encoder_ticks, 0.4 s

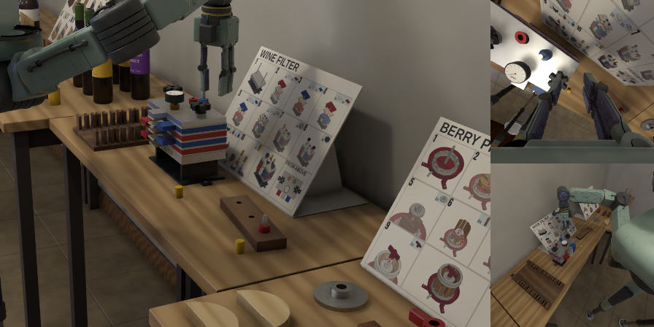R joints 44 113 -72 108 -62 98 8, 635 121 227, 0 1 -100, 88 -48 0, 38. Torso joints 591. Base. Camera 664 -1548 655, 2 94 -34, 100 -1 3
2547,3335,1232,3275,1343,3168,2143,38,591,0,0,2048

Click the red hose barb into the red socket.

2690,3291,1189,3280,1285,3148,2158,38,591,0,0,2048
